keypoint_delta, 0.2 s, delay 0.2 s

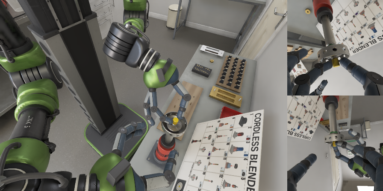R 24 303 105, 58 42 70, -77 0 64, 72, tips 0 -45 146, 12 44 147, -12 44 147. L 80 336 189, 32 69 -65, 95 -29 15, 37, tips 0 18 145, 12 -61 147, -12 -11 147. Base. Camera 1434, 0 79 61, 100 0 0

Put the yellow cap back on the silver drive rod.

R500500500t500500500i500500500m500500500 L498477502500502502491505504t500501500i500500500m500500500 B500500500
